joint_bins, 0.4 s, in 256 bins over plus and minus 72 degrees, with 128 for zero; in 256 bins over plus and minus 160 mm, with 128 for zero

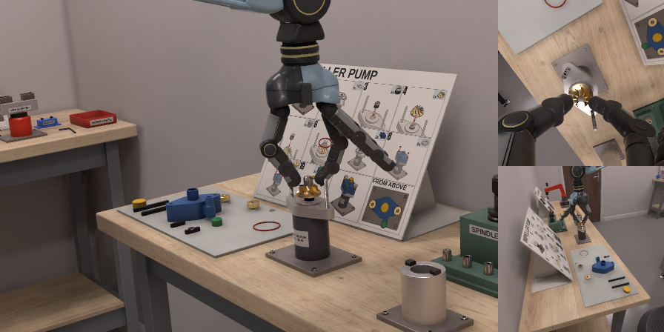R joints 74 81 73 84 102 -75 -159, 684 -454 997, 0 0 -100, 97 -25 0, 21, tips 0 -23 176, 30 125 157, 0 21 178, -30 123 158. Torso joints 680. Base. Camera 226 -1652 1334, 28 93 -24, 95 -31 -8

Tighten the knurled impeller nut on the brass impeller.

128 128 128 128 128 128 128 20 128 132 128 128 128 128 128 124 128 128 128 128 128 128 128 128
